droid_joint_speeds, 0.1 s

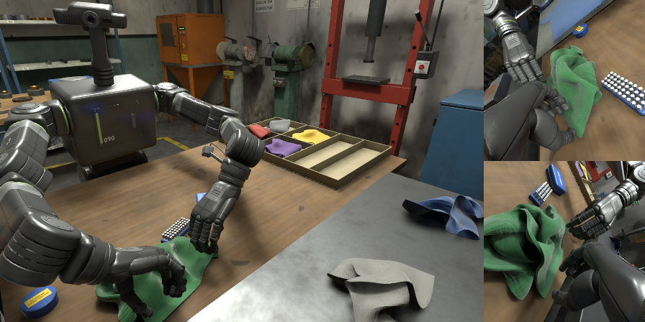R joints 93 21 -57 24 103 -88 -106, 700 -222 844, 29 13 -95, -20 98 7, 33, tips 15 23 125, 21 71 126, 4 71 126, -13 71 121, -28 73 109. L joints 94 2 -71 40 102 -71 -53, 643 -59 844, 0 -5 -100, -9 99 -5, 32, tips 15 -23 124, 21 -70 125, 4 -70 125, -13 -71 122, -28 -73 109. Torso joints 171. Base. Camera 1055 -364 1272, -64 64 -42, 71 70 -2

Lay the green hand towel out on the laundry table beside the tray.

[0.02, -0.02, 0.00, -0.07, 0.00, -0.01, -0.04, 0.65, 0.000, 0.000, 0.000, 0.000, 0.000, 0.000, 0.000, 0.000, 0.000, 0.000, 0.000, 0.000, 0.000, 0.000, 0.000, 0.00, -0.01, 0.00, -0.01, 0.00, 0.00, 0.00, 0.67, 0.000, 0.000, 0.000, 0.000, 0.000, 0.000, 0.000, 0.000, 0.000, 0.000, 0.000, 0.000, 0.000, 0.000, 0.000, 0.000, 0.000, 0.000, 0.00]
